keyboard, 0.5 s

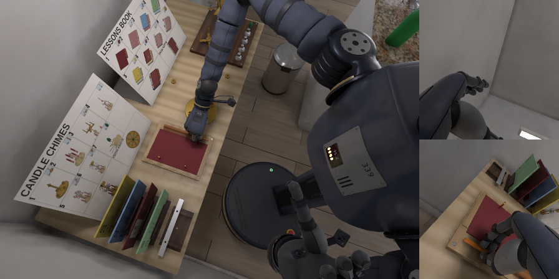R 5 869 358, -3 100 -8, -33 -9 -94, 2, tips 14 39 124, 23 56 125, 6 56 125, -10 41 58, -22 40 53. L 143 278 11, -30 -70 65, -11 70 70, 96, tips 15 12 123, 21 -106 124, 4 -106 125, -13 -107 122, -28 -104 102. Camera 898, 5 93 37, 100 -6 0

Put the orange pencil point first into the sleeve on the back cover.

R> a11 w4 x2 thumb -1 -3 1 index 0 1 0 middle 0 1 1 ring 0 1 -1 little 0 1 -1
